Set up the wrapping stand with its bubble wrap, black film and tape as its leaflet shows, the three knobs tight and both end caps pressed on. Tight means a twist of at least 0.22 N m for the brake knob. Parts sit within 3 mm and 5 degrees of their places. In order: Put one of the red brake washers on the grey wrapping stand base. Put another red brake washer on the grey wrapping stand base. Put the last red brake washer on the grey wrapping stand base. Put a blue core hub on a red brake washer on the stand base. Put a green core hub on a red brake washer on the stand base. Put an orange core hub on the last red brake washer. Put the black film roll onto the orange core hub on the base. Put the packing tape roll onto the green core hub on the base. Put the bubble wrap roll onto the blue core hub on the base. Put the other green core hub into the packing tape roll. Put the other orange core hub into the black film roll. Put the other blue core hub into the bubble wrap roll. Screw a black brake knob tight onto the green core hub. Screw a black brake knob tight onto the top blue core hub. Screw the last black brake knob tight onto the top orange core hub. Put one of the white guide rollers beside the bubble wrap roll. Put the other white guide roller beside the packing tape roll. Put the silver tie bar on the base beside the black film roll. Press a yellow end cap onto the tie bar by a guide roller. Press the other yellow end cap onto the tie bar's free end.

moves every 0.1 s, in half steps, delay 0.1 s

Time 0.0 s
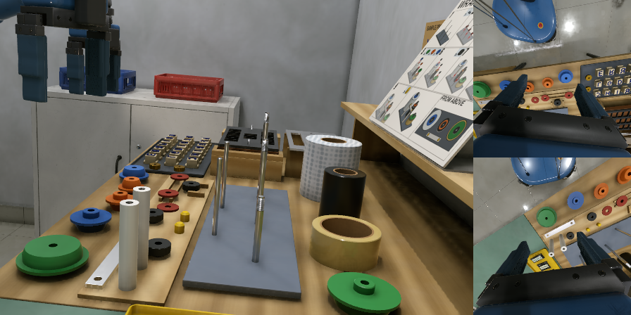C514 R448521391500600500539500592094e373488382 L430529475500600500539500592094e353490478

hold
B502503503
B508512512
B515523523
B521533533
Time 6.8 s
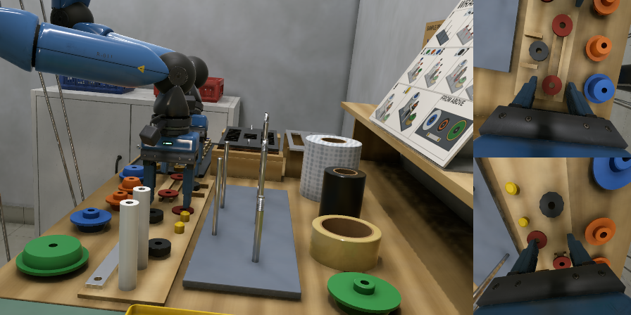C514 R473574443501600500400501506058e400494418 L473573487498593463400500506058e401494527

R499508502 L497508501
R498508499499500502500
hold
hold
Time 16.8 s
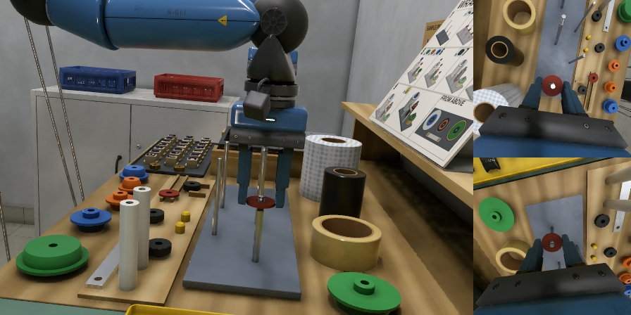C514 R511552394501600501400501506039e433487411 L516533464498593462400500506039e443486512

R499504502 L498504499
R499508502 L498512499
R500512500 L498520499
R501516498 L499526502
R501520498 L499532502
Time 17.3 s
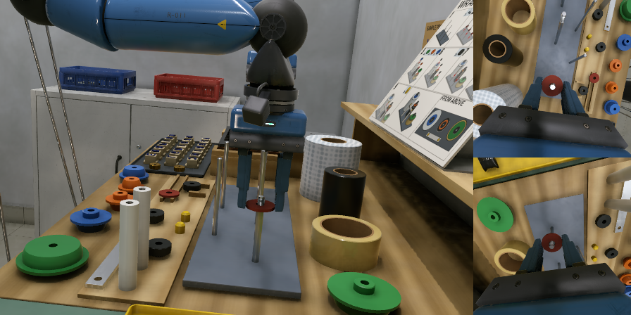C514 R512555394501600501400501506039e434487410 L516538464498593462400500507039e442486513

R500522500 L500536500
R498524499 L500538500
R498526499 L499540502
R498526499 L500540500
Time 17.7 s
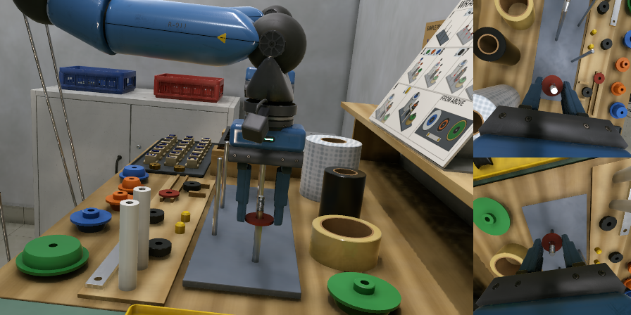C514 R511560394501600501400501506039e435487410 L516545464498593462400500507039e442486513

R498526499 L501538498
R498524499 L500536500
R499520497 L499536502
R499518497 L499532502
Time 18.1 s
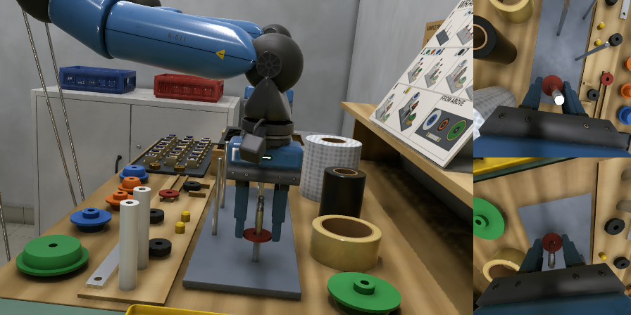C514 R511566394501600501400501506039e436486410 L516555464498593462400500506039e444485512

R499516497 L498526499
R501514498 L498520499
R501510498 L501516498
R500506500 L501510498
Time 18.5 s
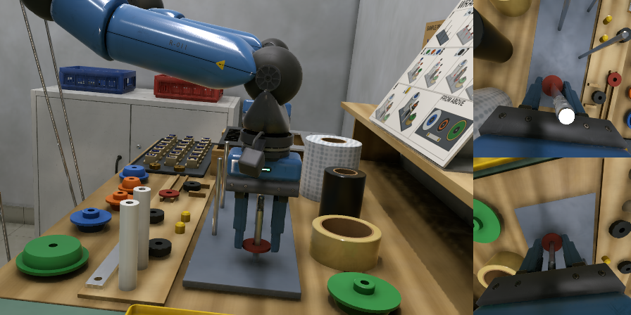C514 R512569394501600501400501506039e437486410 L516560464498592462400500506039e445484512

R500504500 L501506498
hold
hold
R499500497
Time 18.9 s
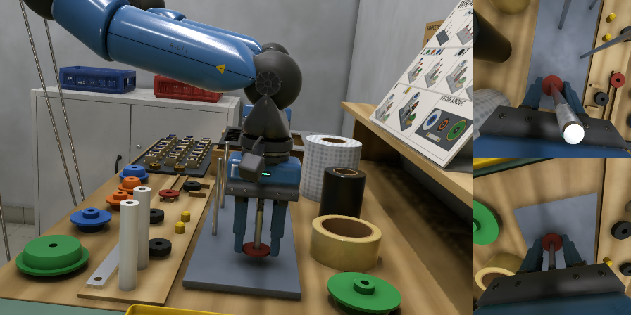C514 R512570394501600501400501506039e437485410 L516561464498593462400500506039e445484511

hold
R500500500500500500517 L500500500500500500517
hold
L500500500
hold
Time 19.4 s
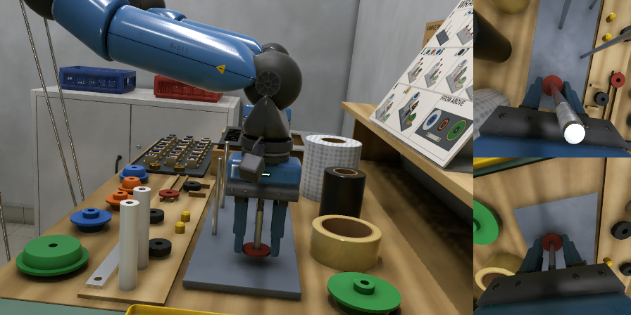C514 R512570394501600501400501506050e437485410 L516561464498593462400500506039e446484511

hold
hold
R498500499
hold
hold
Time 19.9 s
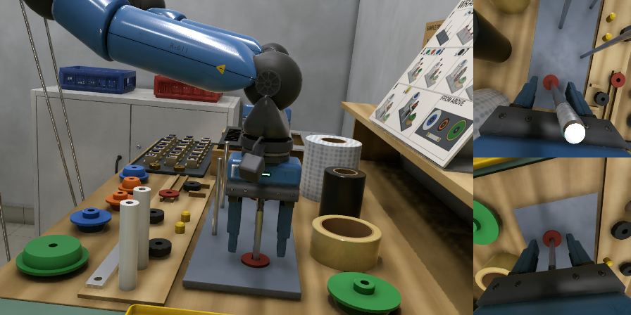C514 R511570394501600501400501506056e437485410 L516561464498593462400500506056e445484511

hold
R500492500 L500494500
R502484501 L500486500
R499474502 L498476504
R497464501 L498468504
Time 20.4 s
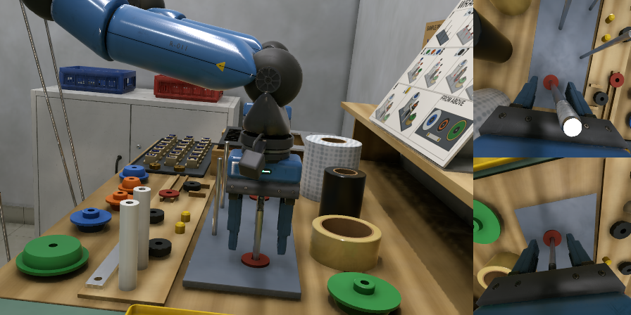C514 R512568394501600501400501506056e436486410 L516559464498593462400500506056e444485512

R497454501 L498460506
R497448503 L498454506
R494440504499500502500 L499448508
R495432502 L500442511
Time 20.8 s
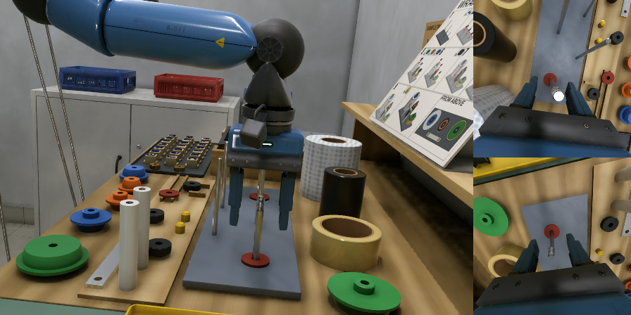C514 R511555394501600501400501506056e433487411 L516548465498593462400501506056e442486513

R494426504 L501438513503506499500
R491424507 L499438517503514499500
R482424516 L496436520503518497500
R470428529 L489436526504520495500
